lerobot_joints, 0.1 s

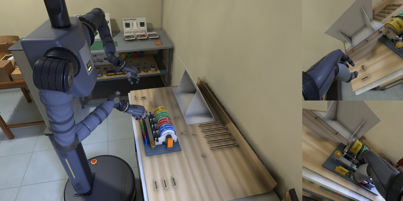R joints -11 3 -56 104 -46 -64 55, 339 62 83, 22 2 -98, 97 12 22, 8, tips 15 31 124, 15 63 125, 7 44 74, -10 40 66, -22 39 60. L joints -33 90 -31 140 -18 -57 107, 299 331 175, 9 2 -100, -99 -13 -9, 9, tips 15 -30 124, 15 -64 126, 6 -44 75, -9 -40 66, -22 -39 60. Torso joints 846. Base. Camera 358 -786 891, 4 78 -62, 100 -5 -1
{"right_j1.pos": -10.7, "right_j2.pos": 2.8, "right_j3.pos": -55.6, "right_j4.pos": 104.0, "right_j5.pos": -46.2, "right_j6.pos": -63.5, "right_j7.pos": 55.1, "right_grip.pos": 8, "right_thumb_x.pos": 15.0, "right_thumb_y.pos": 30.9, "right_thumb_z.pos": 124.2, "right_index_x.pos": 15.3, "right_index_y.pos": 63.2, "right_index_z.pos": 125.4, "right_middle_x.pos": 6.5, "right_middle_y.pos": 43.9, "right_middle_z.pos": 74.4, "right_ring_x.pos": -10.0, "right_ring_y.pos": 40.2, "right_ring_z.pos": 66.1, "right_little_x.pos": -21.6, "right_little_y.pos": 38.8, "right_little_z.pos": 59.6, "left_j1.pos": -32.5, "left_j2.pos": 90.2, "left_j3.pos": -30.5, "left_j4.pos": 140.5, "left_j5.pos": -18.0, "left_j6.pos": -57.2, "left_j7.pos": 107.1, "left_grip.pos": 10, "left_thumb_x.pos": 14.8, "left_thumb_y.pos": -29.6, "left_thumb_z.pos": 124.4, "left_index_x.pos": 15.0, "left_index_y.pos": -64.3, "left_index_z.pos": 125.6, "left_middle_x.pos": 5.8, "left_middle_y.pos": -43.8, "left_middle_z.pos": 74.6, "left_ring_x.pos": -9.5, "left_ring_y.pos": -40.3, "left_ring_z.pos": 66.1, "left_little_x.pos": -21.6, "left_little_y.pos": -39.5, "left_little_z.pos": 59.6, "t1.pos": 846.4, "forward.pos": 0.0, "left.pos": 0.0, "turn_left.pos": 0.0}

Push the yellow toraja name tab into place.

{"right_j1.pos": -10.3, "right_j2.pos": 1.1, "right_j3.pos": -56.5, "right_j4.pos": 101.7, "right_j5.pos": -47.6, "right_j6.pos": -63.5, "right_j7.pos": 56.3, "right_grip.pos": 8, "right_thumb_x.pos": 15.0, "right_thumb_y.pos": 31.6, "right_thumb_z.pos": 124.3, "right_index_x.pos": 15.4, "right_index_y.pos": 62.7, "right_index_z.pos": 124.9, "right_middle_x.pos": 5.9, "right_middle_y.pos": 43.4, "right_middle_z.pos": 73.7, "right_ring_x.pos": -10.4, "right_ring_y.pos": 40.1, "right_ring_z.pos": 65.6, "right_little_x.pos": -21.5, "right_little_y.pos": 38.8, "right_little_z.pos": 59.6, "left_j1.pos": -32.5, "left_j2.pos": 90.0, "left_j3.pos": -30.5, "left_j4.pos": 140.4, "left_j5.pos": -18.0, "left_j6.pos": -57.2, "left_j7.pos": 106.9, "left_grip.pos": 10, "left_thumb_x.pos": 14.9, "left_thumb_y.pos": -29.6, "left_thumb_z.pos": 124.4, "left_index_x.pos": 15.1, "left_index_y.pos": -64.6, "left_index_z.pos": 125.5, "left_middle_x.pos": 5.8, "left_middle_y.pos": -43.7, "left_middle_z.pos": 74.5, "left_ring_x.pos": -9.6, "left_ring_y.pos": -40.1, "left_ring_z.pos": 65.9, "left_little_x.pos": -21.4, "left_little_y.pos": -39.4, "left_little_z.pos": 59.6, "t1.pos": 846.8, "forward.pos": 0.0, "left.pos": 0.0, "turn_left.pos": 0.0}
